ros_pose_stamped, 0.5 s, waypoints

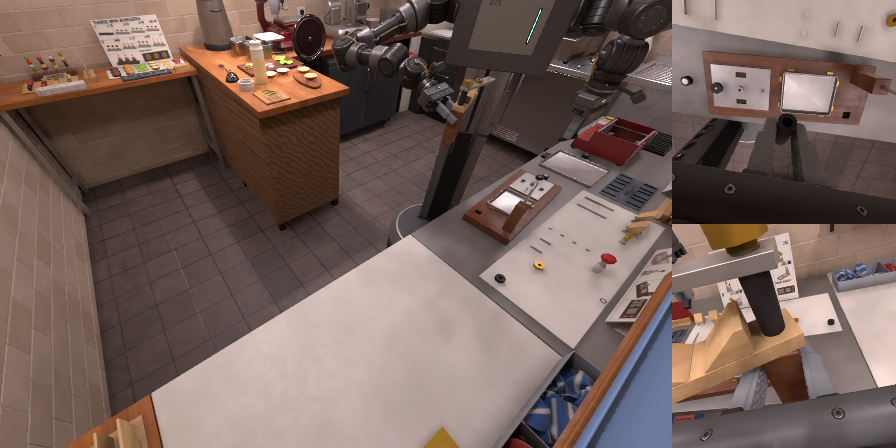R 508 -74 1197, 40 82 -40, 90 -44 0, 32. L 420 262 1171, 0 0 -100, 82 -57 0, 17. Base. Camera 1437 -85 1580, -65 -27 -71, -39 92 0
right_pose: {position: {x: 0.5083, y: -0.0738, z: 1.1966}, orientation: {x: -0.710, y: -0.443, z: -0.465, w: 0.290}}
right_gripper: {position: 0.0316}
left_pose: {position: {x: 0.4196, y: 0.2623, z: 1.1713}, orientation: {x: 0.887, y: 0.462, z: -0.001, w: 0.001}}
left_gripper: {position: 0.0167}
base: {forward: 0.0000, left: 0.0000, turn_left: 0.000}

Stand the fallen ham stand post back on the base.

right_pose: {position: {x: 0.5440, y: 0.0715, z: 1.0827}, orientation: {x: -0.712, y: -0.440, z: -0.465, w: 0.289}}
right_gripper: {position: 0.0221}
left_pose: {position: {x: 0.4192, y: 0.2605, z: 1.1721}, orientation: {x: 0.887, y: 0.461, z: -0.001, w: 0.001}}
left_gripper: {position: 0.0000}
base: {forward: 0.0001, left: 0.0000, turn_left: 0.001}
